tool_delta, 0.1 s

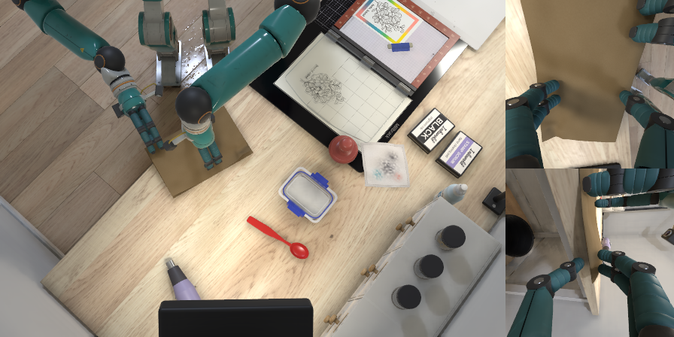R -180 1242 419, 49 16 -86, 8 -99 -14, 19, tips 0 -17 146, 12 19 147, -12 19 146. L -76 1228 421, 0 100 0, -56 0 83, 85, tips 0 52 145, 12 -51 147, -12 -50 147. Camera 1995, 4 96 28, 100 -4 0

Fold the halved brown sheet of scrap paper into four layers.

R500500501500500500490t500506500i500495500m500495500 L500501505498500500501t500500500i500503500m500497500
